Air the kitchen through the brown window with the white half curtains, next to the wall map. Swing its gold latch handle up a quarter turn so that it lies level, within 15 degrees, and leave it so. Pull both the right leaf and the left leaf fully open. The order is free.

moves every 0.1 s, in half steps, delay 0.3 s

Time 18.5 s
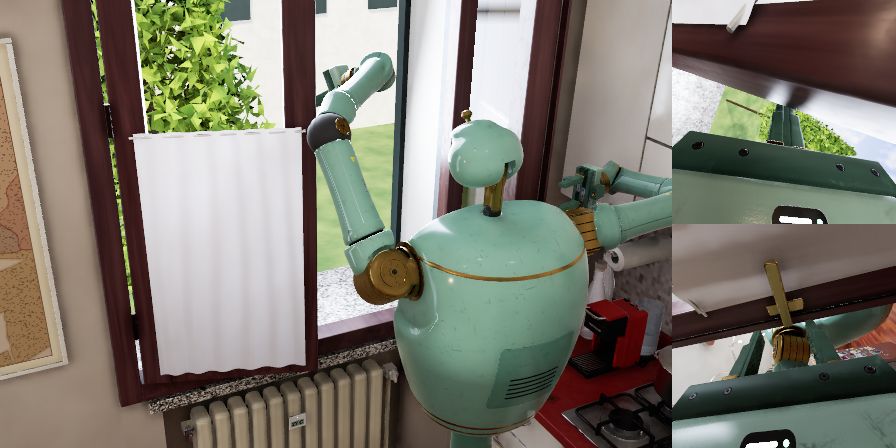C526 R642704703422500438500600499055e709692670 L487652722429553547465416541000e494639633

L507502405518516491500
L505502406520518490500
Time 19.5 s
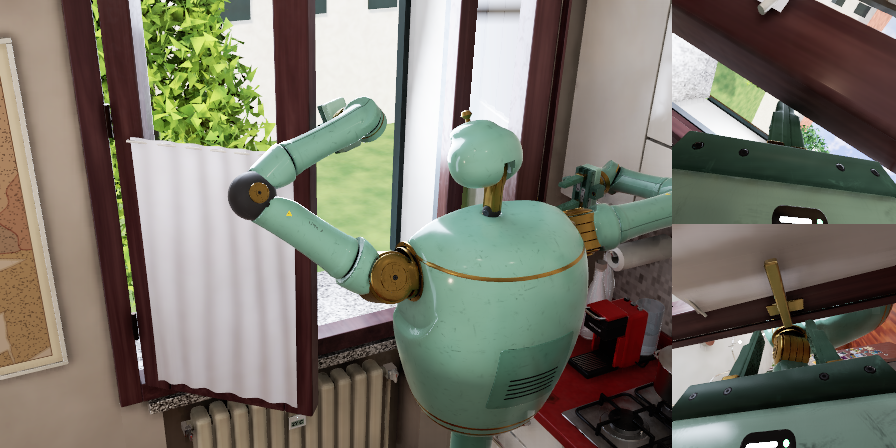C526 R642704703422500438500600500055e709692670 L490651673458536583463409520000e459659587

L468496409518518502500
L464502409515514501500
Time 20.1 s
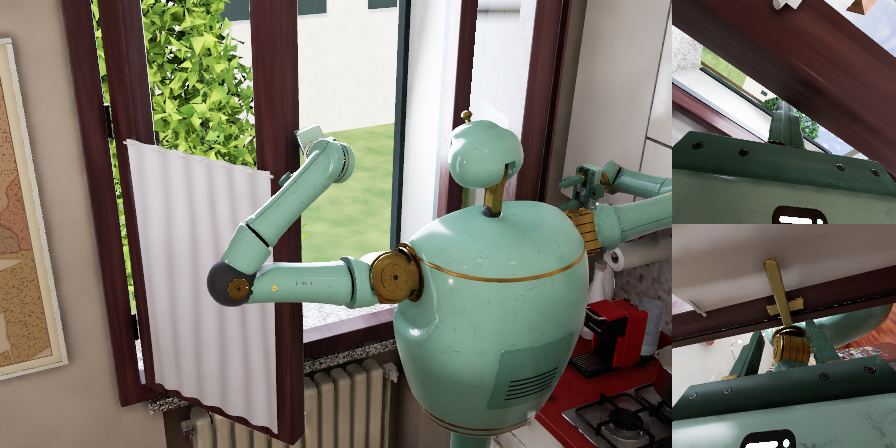C526 R642704703422500438500600500055e709692670 L482651641477518596465407509000e454692563

L434520422497492509500
L432516422493488508500
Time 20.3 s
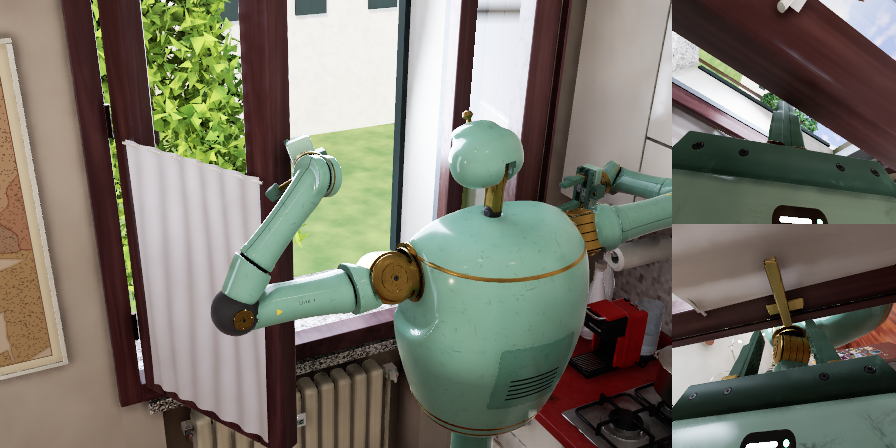C526 R642704703422500438500600500055e709692670 L478651634478515596469405508000e457703557

L430514421492486510500
L425510423490484509500e520524479
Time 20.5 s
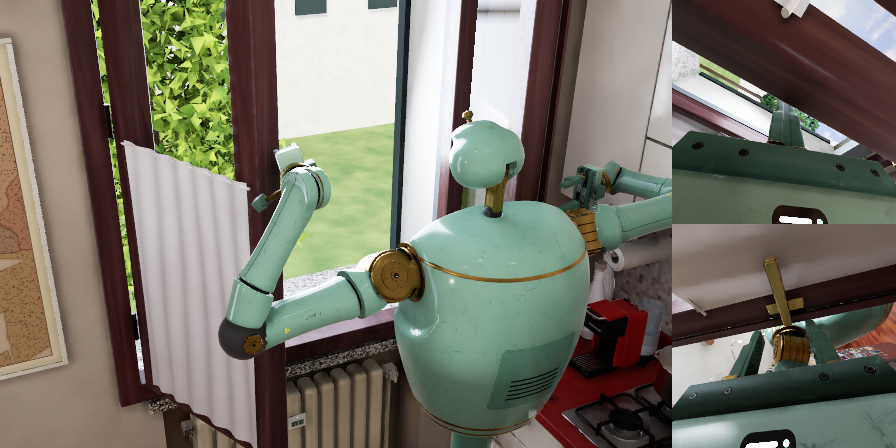C526 R642704703422500438500600500055e709692670 L471654623474515595474404508000e460710552

L423506429491482508500
L427502437492482506500
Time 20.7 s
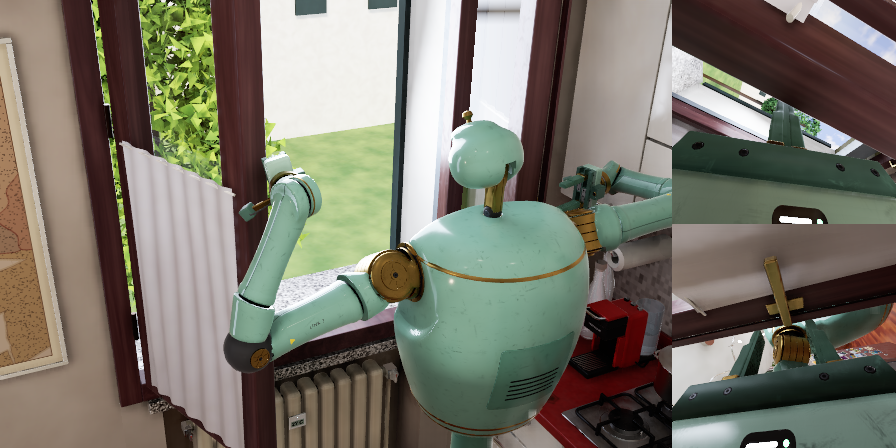C526 R642704703422500438500600500055e709692670 L466655617470516594477403509000e463714549

L432500445492482504500
L445498458495486502500
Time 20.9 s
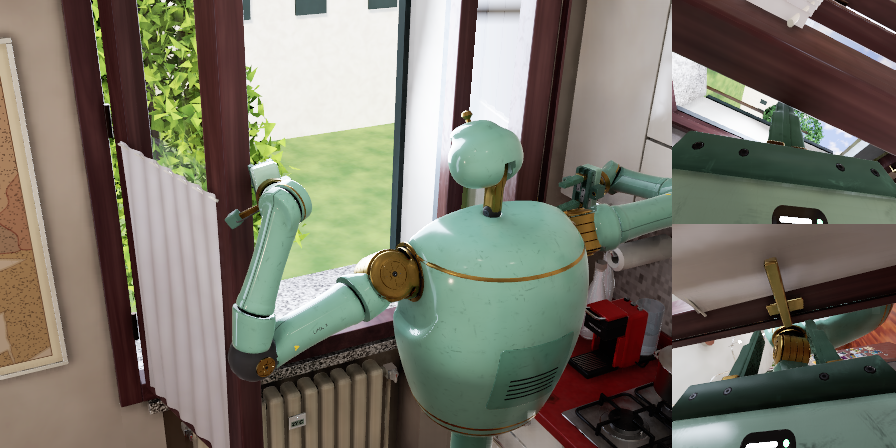C526 R642704703422500438500600500055e709692670 L456655607462518591479403511000e465716547

L458498469497490503500
L470498477497492503500
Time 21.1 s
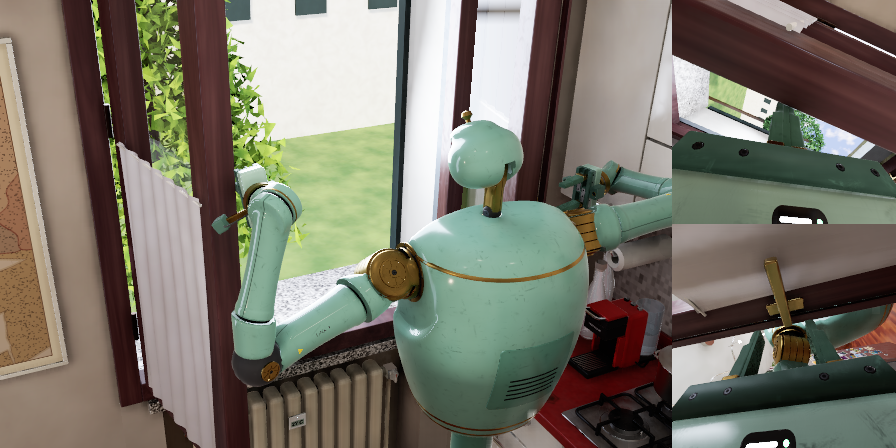C526 R642704703422500438500600500055e709692670 L451655603458520589480403512000e467716545

L479498480497494501500e501498498
L481500464499492502500e506504494
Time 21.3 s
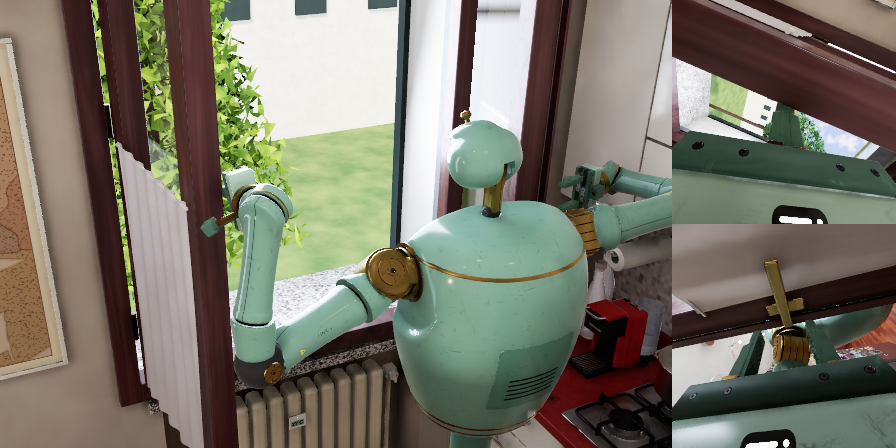C526 R642704703422500438500600500055e709692670 L446655599455521587480403513000e468715544

L478502442502490505500e518512485
L469502419504486506500e524516481
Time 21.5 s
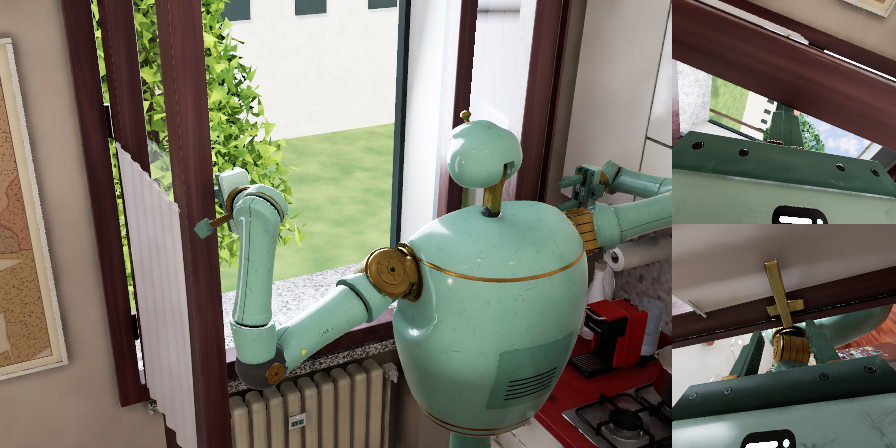C526 R642704703422500438500600500055e709692670 L444655597453522585481403514000e468715543

L458504395504482506500
L446506369507478504500
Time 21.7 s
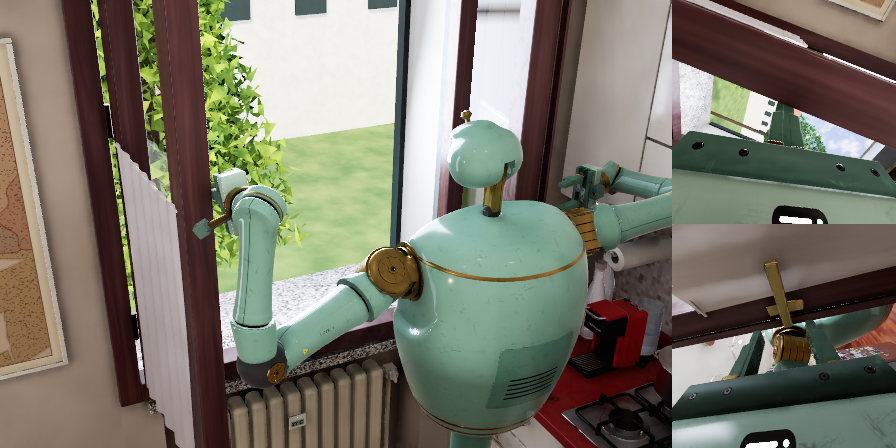C526 R643705705422499438500600499055e709692670 L444655596452521585482403514000e469716542

R479486463 L476510458503500499514
L478508465503500499505
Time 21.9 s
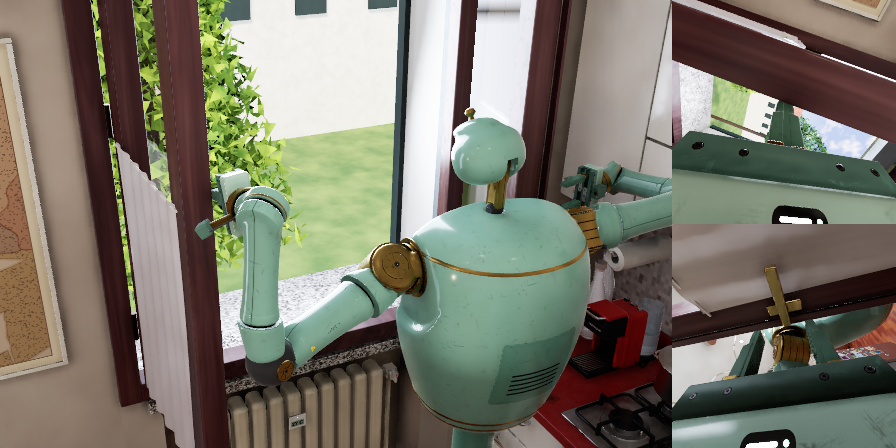C526 R645706708422499438500600498055e709692670 L445655595451521585484402514000e471717542

R484492478
hold
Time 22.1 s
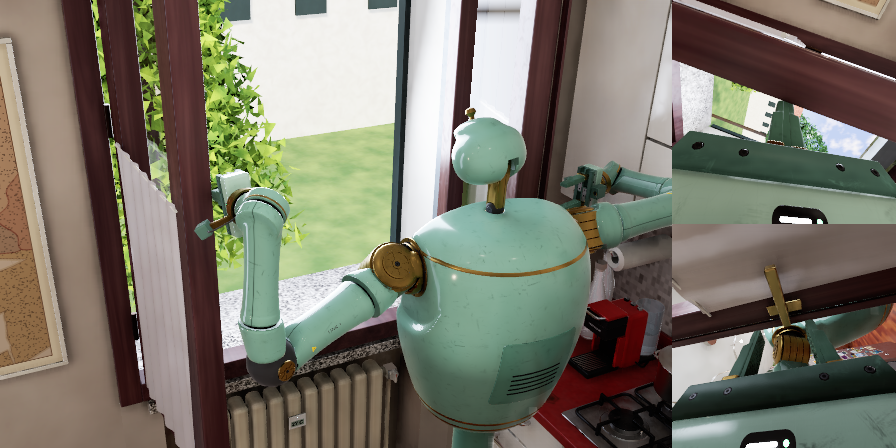C526 R643705705422499438500600499055e709692670 L446656594454521586484402515014e470717542

L471508473
L473506474
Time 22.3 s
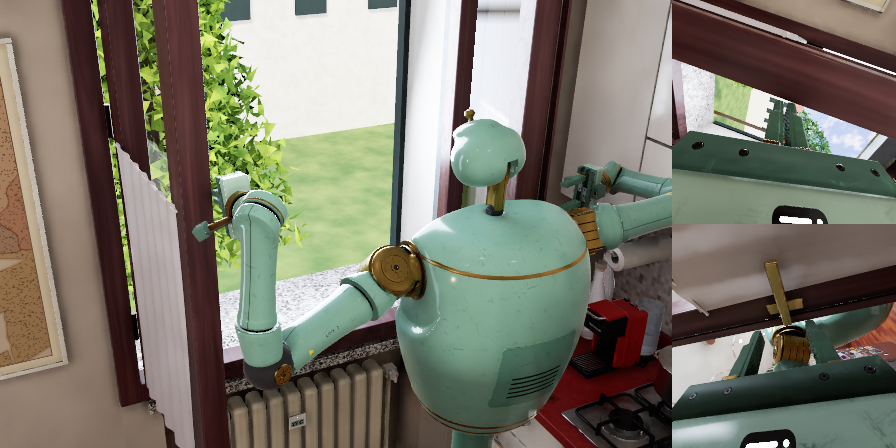C526 R643705705422499438500600499055e709692670 L446655594455520587485402515001e470717542

L475506474
L476506477
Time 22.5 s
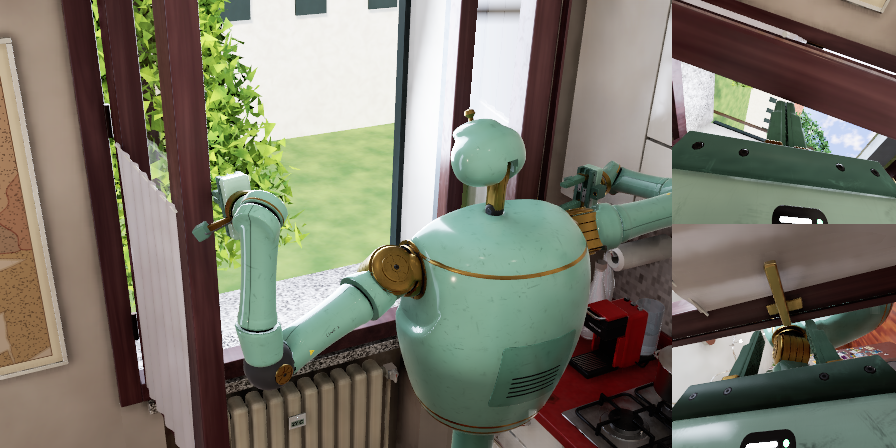C526 R643705705422499438500600499055e709692670 L446655594455520587485402515001e470717542

L477506480
L479506480
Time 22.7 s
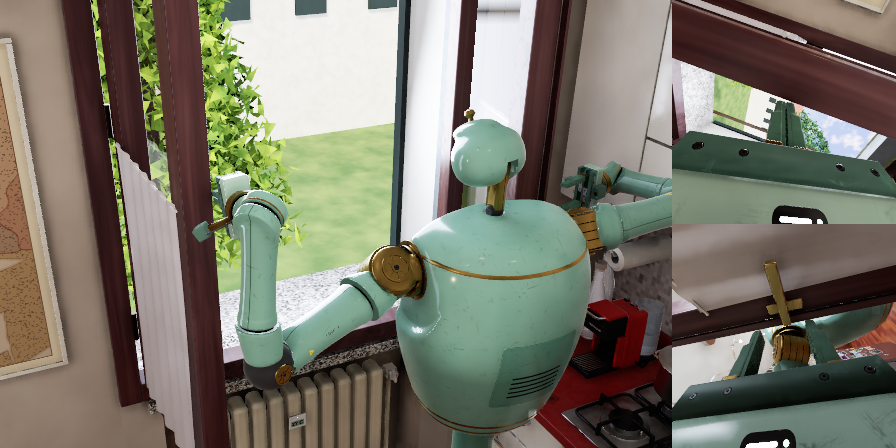C526 R643705704422499438500600499055e709692670 L446655594455520587485402515001e470717542

hold
L481504483
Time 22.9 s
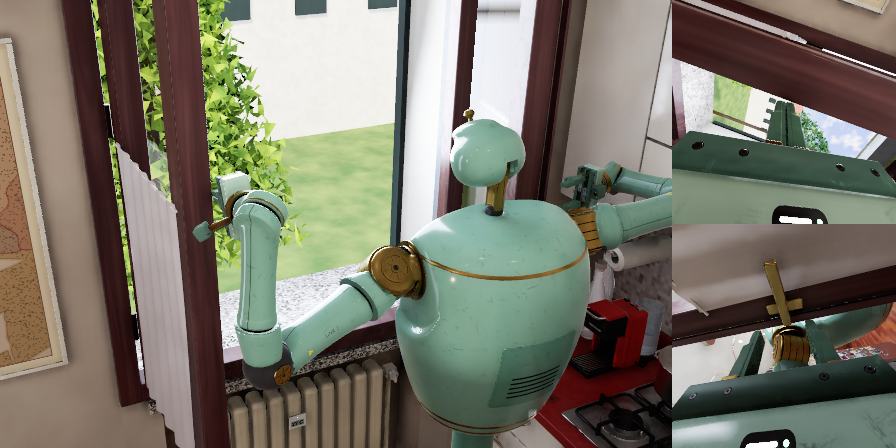C526 R643705704422500438500600499055e709692670 L446655594454520587485402515001e470717542

L482504483
L484504486
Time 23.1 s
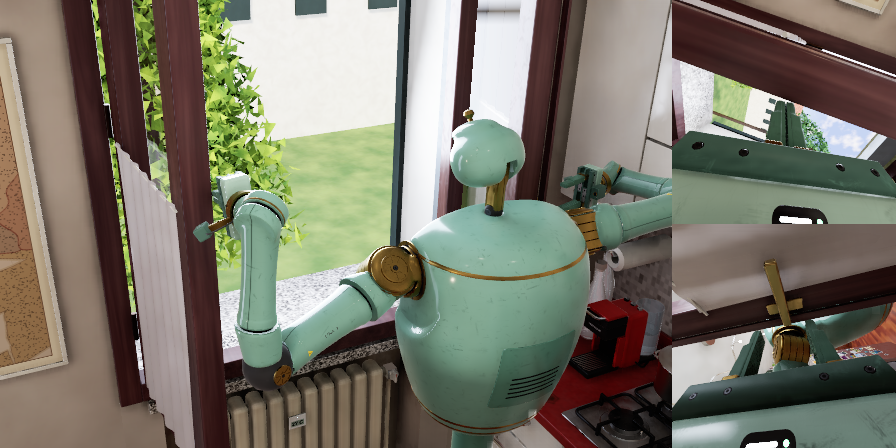C526 R643705704422500438500600499055e709692670 L446655594454520586485402514000e470717542

L486504487
L492502480
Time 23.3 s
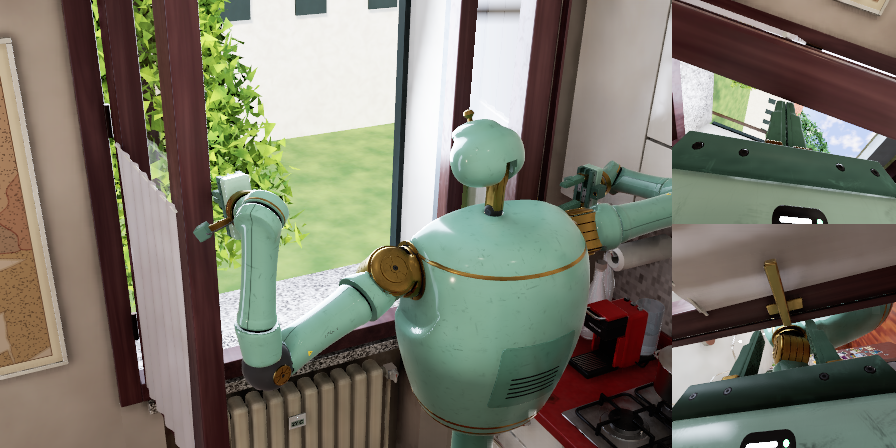C526 R643705704422500438500600499055e709692670 L446655594454520586484402514000e470716542

L506502464
L519500445501496498540
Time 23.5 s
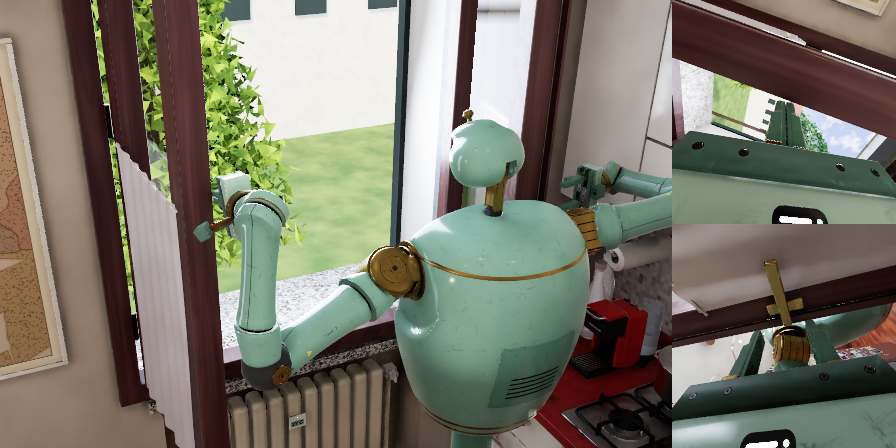C526 R643705704422500438500600499055e709692670 L446655594453520586484402514000e470716542

L530498432500498500540
L536494432500498500537e523492476
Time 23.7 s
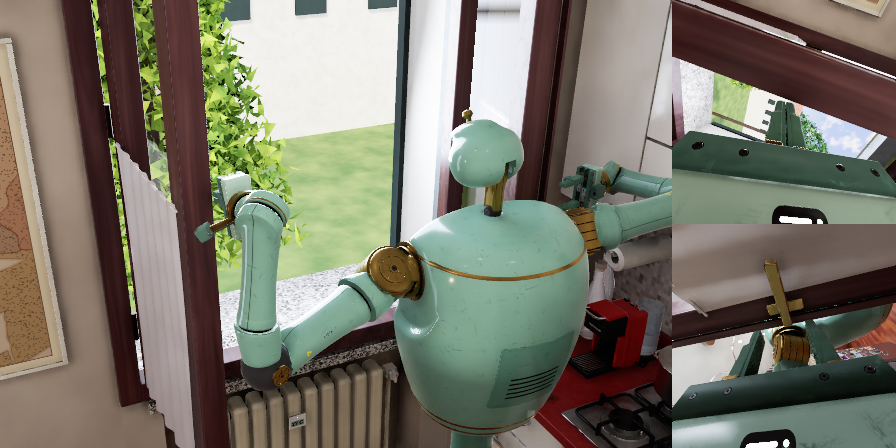C526 R642704704422500438500600499055e709692670 L447655590452520586484402514003e471716541

L538492439e526492475
L528494457e522492480
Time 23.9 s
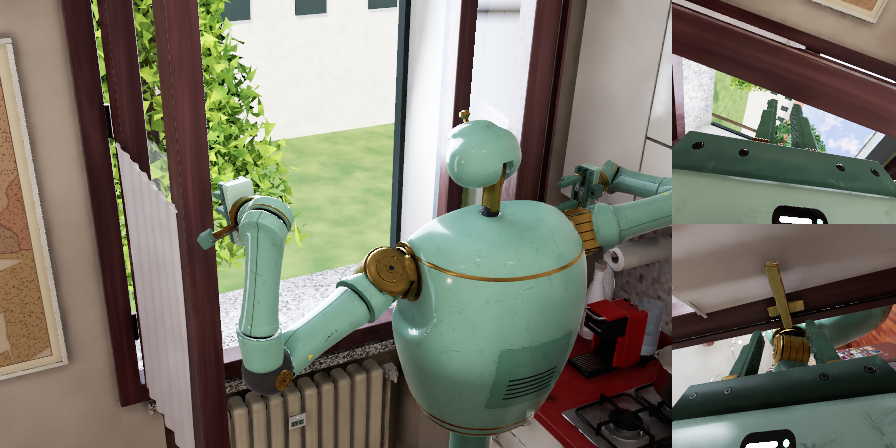C526 R641704703422500438500600500055e709692670 L449655583452520585483402513040e473716538

L511498481e512496489
hold
